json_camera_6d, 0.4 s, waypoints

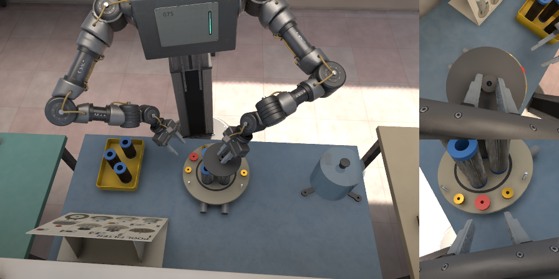R -132 33 1372, 53 63 57, -46 77 -44, 54. L 50 66 1219, -49 60 63, -37 -80 48, 25. Base. Camera 1319, -2 -50 -86
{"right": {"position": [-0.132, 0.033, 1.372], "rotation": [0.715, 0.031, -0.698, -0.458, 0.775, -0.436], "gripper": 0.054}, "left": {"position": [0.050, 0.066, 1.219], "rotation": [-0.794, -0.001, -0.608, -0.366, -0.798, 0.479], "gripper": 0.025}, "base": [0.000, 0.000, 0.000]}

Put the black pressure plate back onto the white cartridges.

{"right": {"position": [-0.132, 0.032, 1.372], "rotation": [0.715, 0.031, -0.698, -0.458, 0.775, -0.436], "gripper": 0.054}, "left": {"position": [0.028, 0.053, 1.235], "rotation": [-0.797, -0.006, -0.604, -0.359, -0.800, 0.481], "gripper": 0.000}, "base": [0.000, 0.000, 0.000]}
